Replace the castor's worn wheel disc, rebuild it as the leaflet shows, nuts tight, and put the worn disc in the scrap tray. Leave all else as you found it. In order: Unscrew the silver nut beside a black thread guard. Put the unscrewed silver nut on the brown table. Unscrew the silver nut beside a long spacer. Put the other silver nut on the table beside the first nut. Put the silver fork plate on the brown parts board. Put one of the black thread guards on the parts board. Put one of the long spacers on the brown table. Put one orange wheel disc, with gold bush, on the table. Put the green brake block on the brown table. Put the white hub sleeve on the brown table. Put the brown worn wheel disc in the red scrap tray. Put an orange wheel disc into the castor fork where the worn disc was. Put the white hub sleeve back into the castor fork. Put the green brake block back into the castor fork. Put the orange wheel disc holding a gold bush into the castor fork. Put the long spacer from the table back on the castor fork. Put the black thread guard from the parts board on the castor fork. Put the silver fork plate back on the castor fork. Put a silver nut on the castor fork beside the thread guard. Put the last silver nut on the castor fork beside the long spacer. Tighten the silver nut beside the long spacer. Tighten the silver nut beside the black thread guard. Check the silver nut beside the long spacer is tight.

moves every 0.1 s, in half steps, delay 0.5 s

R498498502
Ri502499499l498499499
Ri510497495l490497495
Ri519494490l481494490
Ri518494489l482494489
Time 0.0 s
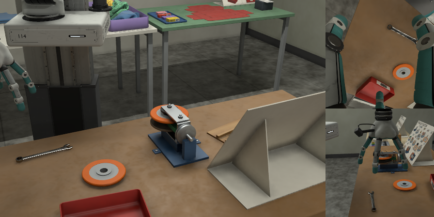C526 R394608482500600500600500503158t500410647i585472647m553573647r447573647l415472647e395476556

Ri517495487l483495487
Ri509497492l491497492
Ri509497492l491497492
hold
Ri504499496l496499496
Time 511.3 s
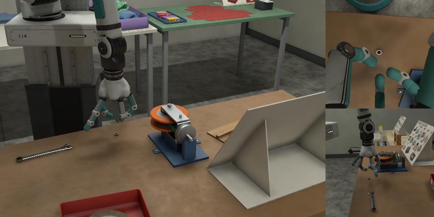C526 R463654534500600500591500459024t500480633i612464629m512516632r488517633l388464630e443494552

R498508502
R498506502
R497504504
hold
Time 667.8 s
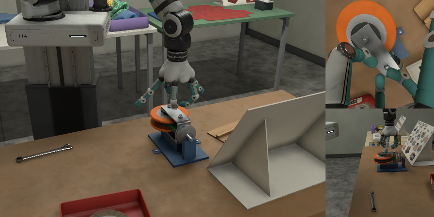C526 R513631517500600500551500414024t500480632i612464630m512516632r489516632l389464631e451497558

R503508492500464500500
R501508494500466500500
R501506496500470500500
R500506498498476500500
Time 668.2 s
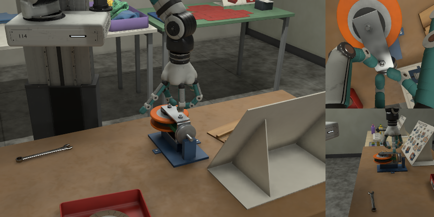C526 R514632514500600500572500431024t500480632i612464630m512516632r489516632l389464631e452499556

R498506500498482498500
R498504502500486498500
R498502502500492500500
hold
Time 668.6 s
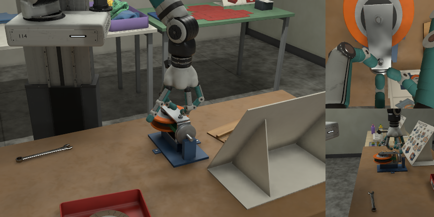C526 R515634512500600501588500452024t500480632i612464630m512516632r489516632l389464631e453501554

hold
R498498502
hold
hold
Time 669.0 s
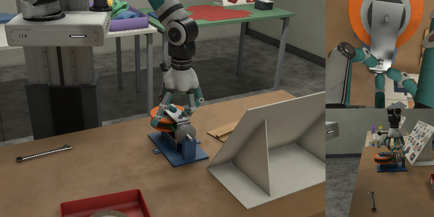C526 R515635512500600500592500461024t500480632i612464630m512516632r489516632l389464631e454502554

hold
R500500502m499499500
R500504502
R500506502i501499499m500501500l499499498
R497506504t500502499i500500499m499499499r501498499l500500499
R497506504t500501500i501500499m500500501r500499500l498499498
R497506504t500501499m499499499r501499499l497499497
R498506502t500504498i497501503m498496498r502497498l499500499
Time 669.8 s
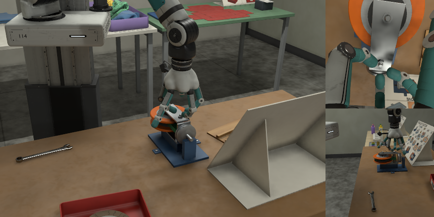C526 R515636512500600500592500461023t500480632i612464630m512516632r489516632l389464631e454503554

R496504501t500500501i501500500m500499501r500500501l497499497
R496502501t500501500i500500499m500499500r500499500l497499497
Rt500498501i502499498m501501501r499501501
Rt500499501i502499498l496499496
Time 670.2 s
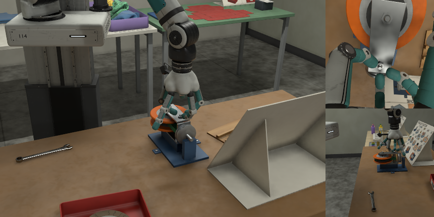C526 R515637512500600500592500461022t500482632i612464630m511516632r489515632l390464632e455503553

hold
Ri501500499
Rt500503500m498498501r501498501l497499497
Rt500505500m497497501r503497501
